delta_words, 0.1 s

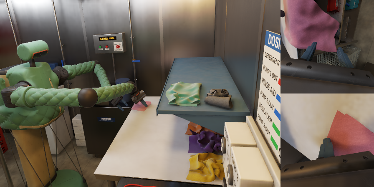R -8 729 1706, 53 84 11, -82 55 -16, 0. L -198 798 1853, 67 67 -33, -60 75 29, 62. Base. Camera 1646, -3 34 94, 100 8 0

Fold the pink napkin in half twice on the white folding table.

R down 2 tipaway 0 L left 8 up 10 near 2 tipaway 0 open 13 B500500500
